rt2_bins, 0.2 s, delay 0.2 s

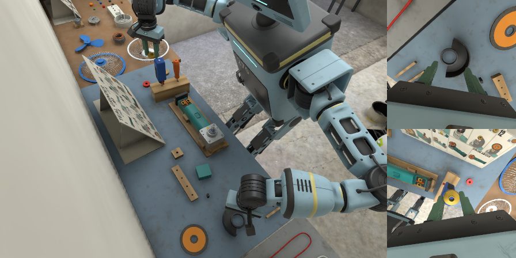R 457 -237 270, 0 -1 -100, 69 -72 1, 36. L 380 448 68, -1 0 -100, 78 -63 0, 64. Base. Camera 633 588 861, -25 -54 -81, -92 39 3

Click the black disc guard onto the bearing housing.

0 115 157 122 127 128 119 194 128 128 125 128 127 130 107 128 128 128
